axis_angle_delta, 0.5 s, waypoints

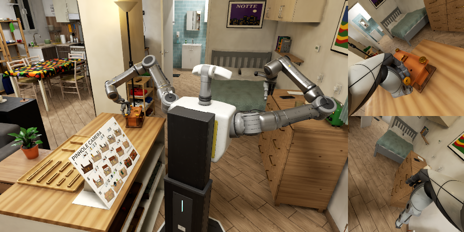R 546 -237 327, 0 0 -100, 100 0 0, 104, tips 9 -10 133, 25 112 135, 7 113 135, -11 113 131. L 206 689 118, 0 0 -100, -100 -7 0, 27, tips 15 -29 134, 25 -72 135, 7 -73 135, -11 -43 71. Base. Camera -930 -368 808, 79 44 -42, 49 -87 0

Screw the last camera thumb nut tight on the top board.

right position: 0.1 -0.1 -0.1; rotation: 0.87 -0.50 0.06 0.1
left position: 0.1 -0.2 0.0; rotation: 0.00 -0.01 1.00 33.3; gripper: 2.7; thumb: 0.0 0.0 0.0; index: 0.0 0.0 0.0; middle: 0.0 0.0 0.0; ring: 0.0 0.0 0.0
base: 0.0 0.0 0.0
